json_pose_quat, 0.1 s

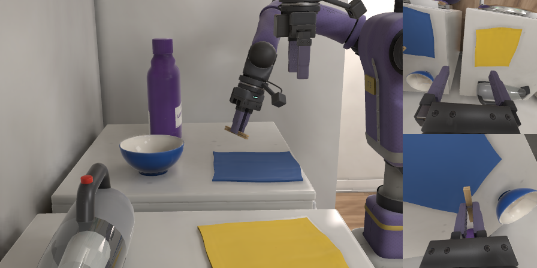R 409 4 94, 32 11 -94, 69 65 31, 9. L 328 277 271, 0 0 -100, 0 100 0, 68. Camera 488 1072 381, 1 -96 -27, -100 0 -2
{"right": {"position": [0.409, 0.004, 0.094], "rotation": [0.125, 0.401, 0.900, 0.117], "gripper": 0.009}, "left": {"position": [0.328, 0.277, 0.271], "rotation": [0.000, 0.000, -1.000, 0.000], "gripper": 0.068}}

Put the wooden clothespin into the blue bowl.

{"right": {"position": [0.427, 0.001, 0.103], "rotation": [0.160, 0.337, 0.919, 0.128], "gripper": 0.000}, "left": {"rotation": [0.000, 0.001, -1.000, 0.000]}}
